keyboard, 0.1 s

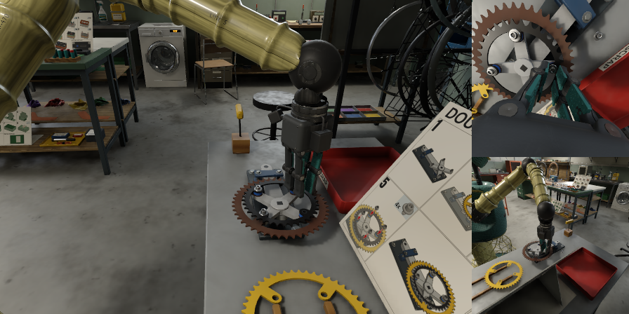R 132 346 518, 0 100 0, 87 0 50, 17. Base. Camera 1312, 0 48 87, 100 0 0

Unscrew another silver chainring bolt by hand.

> a3 s1 e12
